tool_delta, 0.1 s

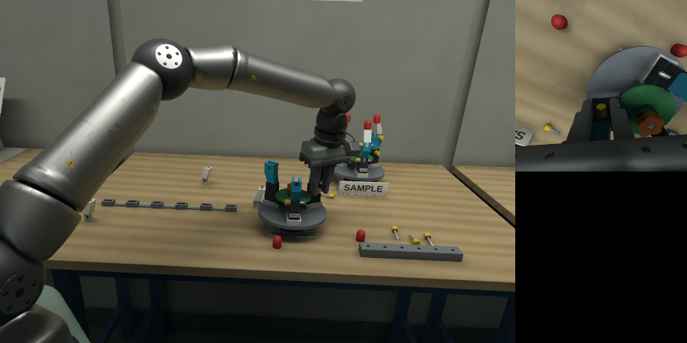R 156 365 822, -6 99 12, -89 0 -46, 22. Base. Camera 465, 1 37 93, 100 -3 0

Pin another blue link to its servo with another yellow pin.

R502500498500500500499 B500500500
